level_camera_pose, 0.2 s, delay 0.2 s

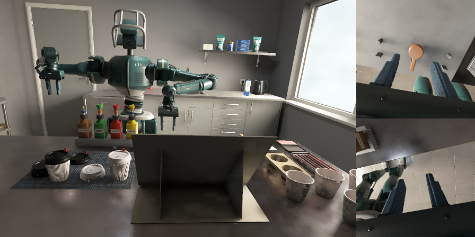R -675 205 1138, 0 100 0, -100 0 -7, 36. L -41 371 1105, 0 100 0, -100 0 -6, 54. Base. Camera 467, 1 27 96, 100 -5 0
R331551535500600500400500493036 L490593526500600500400500494054 B500500500

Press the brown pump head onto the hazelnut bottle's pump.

L490594526500600500400500494054
